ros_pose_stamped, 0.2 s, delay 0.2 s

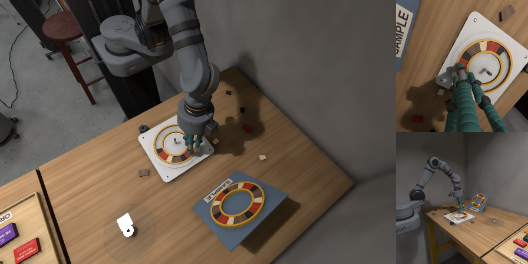R 557 -10 49, 8 -13 -99, -30 -95 11, 26. Base. Camera 785 -159 681, -37 28 -89, 57 82 2
pose: {position: {x: 0.5571, y: -0.0104, z: 0.0492}, orientation: {x: 0.986, y: -0.147, z: 0.049, w: 0.061}}
gripper: {position: 0.0264}
base: {forward: 0.0000, left: 0.0000, turn_left: 0.000}

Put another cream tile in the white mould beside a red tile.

pose: {position: {x: 0.5565, y: -0.0090, z: 0.0429}, orientation: {x: 0.985, y: -0.151, z: 0.048, w: 0.061}}
gripper: {position: 0.0218}
base: {forward: 0.0000, left: -0.0002, turn_left: 0.000}
